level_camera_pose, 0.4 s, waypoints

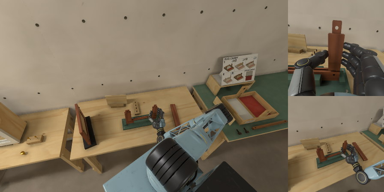R 105 1037 729, -19 0 98, 98 -1 19, 38, tips 0 -34 175, 30 28 178, 0 27 178, -30 27 178. Camera 1179, 0 74 67, 100 0 0
R526759432481500598598499519038t500500500i500500500m500500500r500500500

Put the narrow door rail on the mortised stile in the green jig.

R526761432481500598598499519023t500520494i500489497m500486495r500489497
